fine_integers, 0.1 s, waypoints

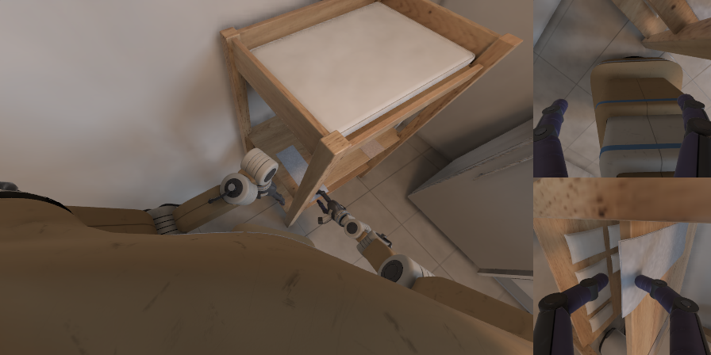R 390 -164 480, 62 47 -63, 50 38 78, 31, tips 0 -24 145, 0 23 146. L 274 71 662, 0 0 -100, 0 -100 0, 126, tips 0 75 146, 0 -74 147. Head 13 65. Camera 87 12 1262, 41 9 -91, 22 -98 0
38971,-16425,47986,11333,22648,10848,3050,0,-2441,14547,0,2269,14601,27390,7144,66217,-31408,-6,31,12610,0,7457,14601,0,-7404,14655,2182,11377

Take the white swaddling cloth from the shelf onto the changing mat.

39205,-16198,48278,11351,22743,10858,1460,0,-1654,14352,0,1055,14279,27395,7208,66235,-31413,-6,15,12610,0,7457,14601,0,-7404,14655,2182,11377
